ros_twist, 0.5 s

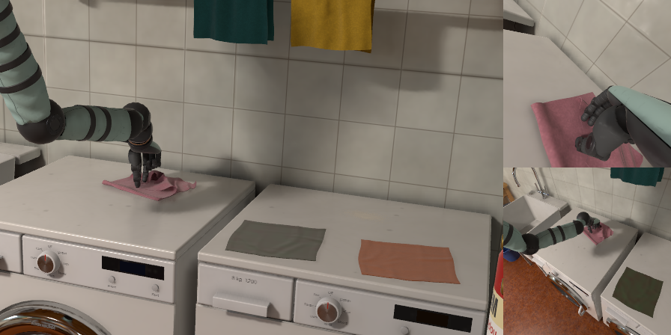R 580 -80 17, 6 1 -100, 97 24 6, 28, tips 15 24 124, 22 67 125, 5 67 125, -11 40 67, -27 38 59. Base. Camera -1183 -929 621, 92 28 -28, 30 -95 5

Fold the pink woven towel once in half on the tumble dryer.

twist: {linear: {x: 0.013, y: 0.002, z: 0.002}, angular: {x: 0.00, y: 0.02, z: 0.00}}
gripper: {position: 0.045}
thumb: {thumb_x: -0.001, thumb_y: -0.012, thumb_z: -0.001}
index: {index_x: 0.001, index_y: 0.011, index_z: 0.000}
middle: {middle_x: 0.000, middle_y: 0.009, middle_z: 0.000}
ring: {ring_x: 0.000, ring_y: 0.000, ring_z: 0.000}
little: {little_x: 0.000, little_y: 0.000, little_z: 0.000}
cmd_vel: {linear: {x: 0.000, y: 0.000}, angular: {z: 0.000}}
